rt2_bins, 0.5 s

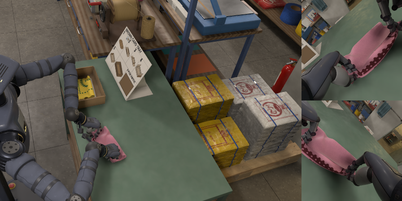R 503 -156 881, 3 3 -100, 93 35 4, 0, tips 15 36 125, 25 49 125, 8 52 125, -10 43 56, -22 42 51. L 461 23 857, 2 -4 -100, -100 -3 -2, 2, tips 16 -35 124, 23 -51 125, 6 -53 124, -10 -40 59, -21 -40 53. Base. Camera 245 -1033 2270, 31 62 -72, 93 -34 11

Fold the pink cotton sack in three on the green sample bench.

0 129 128 144 128 128 128 255 128 128 128 128 128 128 128 128 128 128 128 128 128 128 128 128 128 160 128 128 128 255 128 127 128 128 128 128 128 128 128 127 127 127 128 128 127 128 128 128
